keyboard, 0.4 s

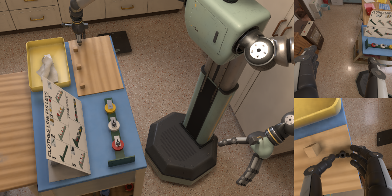R -320 1401 1356, -1 100 -1, -6 1 100, 38, tips 0 -29 145, 23 27 146, 0 27 147, -23 26 147. L 356 963 399, -68 68 -28, -32 8 94, 126, tips 0 76 145, 23 -74 147, 0 -74 147, -23 -74 147. Base. Camera 1431, 6 83 56, 100 -7 0

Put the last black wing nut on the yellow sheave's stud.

R> x20 thumb 0 14 -5 index 0 -6 -2 middle 0 -6 -2 ring 0 -7 -2
